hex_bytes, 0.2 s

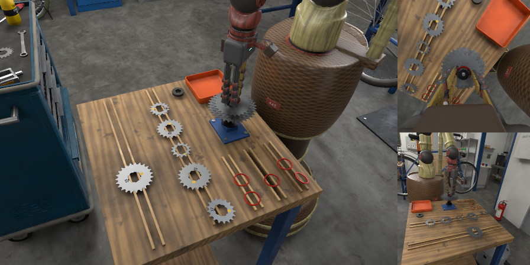R 114 528 678, 0 100 1, 52 -1 86, 41. Base. Camera 668, 2 71 70, 100 -3 0

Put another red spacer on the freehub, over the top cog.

7FB7FF83B800800800B2F800800800
